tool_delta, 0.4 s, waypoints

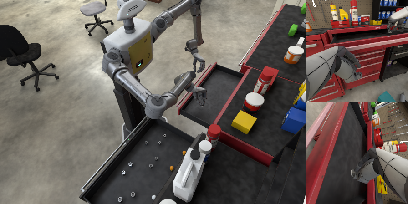R 247 1078 850, 24 82 -52, 91 1 42, 0, tips 17 41 134, 17 61 135, 7 48 69, -11 45 62. L 276 1152 1260, -21 82 -53, -79 17 59, 14, tips 16 -36 134, 25 -65 135, 6 -65 135, -11 -66 131. Camera 1250, -7 77 63, 100 8 0

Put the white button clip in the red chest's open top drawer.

R525502532499500500500t497507498i501494498m500500501r500499500 L501500500500500500501t500500500i500500500m500500500r500499500
